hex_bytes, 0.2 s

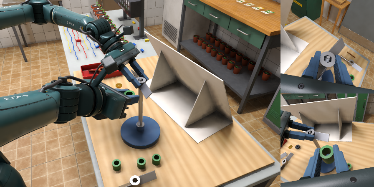R -26 358 428, 54 50 67, 78 0 -63, 25. L 2 400 552, 63 57 -52, -63 0 -77, 29. Camera 656, 0 63 77, 100 0 0

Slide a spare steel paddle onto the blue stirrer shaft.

800800800800800800FFF7DA807822800800800FFF
